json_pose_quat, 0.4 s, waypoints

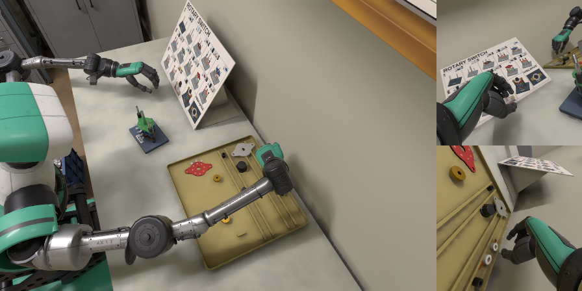R 803 -257 58, 50 3 -87, 4 100 6, 12, tips 15 27 125, 15 66 125, 6 44 74, -10 40 66, -21 39 60. L 570 224 78, 50 -43 -75, -75 22 -63, 20, tips 15 -30 124, 21 -64 125, 4 -65 125, -12 -65 122, -27 -67 109. Base. Camera 432 -577 806, 27 51 -82, 89 -45 2
{"right": {"position": [0.803, -0.257, 0.058], "rotation": [0.257, 0.027, 0.966, 0.023], "gripper": 0.012, "thumb": [0.015, 0.027, 0.125], "index": [0.015, 0.066, 0.125], "middle": [0.006, 0.044, 0.074], "ring": [-0.010, 0.040, 0.066], "little": [-0.021, 0.039, 0.060]}, "left": {"position": [0.570, 0.224, 0.078], "rotation": [0.094, -0.524, 0.774, -0.341], "gripper": 0.020, "thumb": [0.015, -0.030, 0.124], "index": [0.021, -0.064, 0.125], "middle": [0.004, -0.065, 0.125], "ring": [-0.012, -0.065, 0.122], "little": [-0.027, -0.067, 0.109]}, "base": [0.000, 0.000, 0.000]}

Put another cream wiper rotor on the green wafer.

{"right": {"position": [0.807, -0.260, 0.027], "rotation": [0.259, 0.026, 0.965, 0.021], "middle": [0.006, 0.043, 0.074], "ring": [-0.010, 0.040, 0.065], "little": [-0.022, 0.039, 0.059]}, "left": {"position": [0.569, 0.224, 0.078], "rotation": [0.094, -0.524, 0.775, -0.342], "thumb": [0.015, -0.029, 0.124], "middle": [0.004, -0.064, 0.125]}}
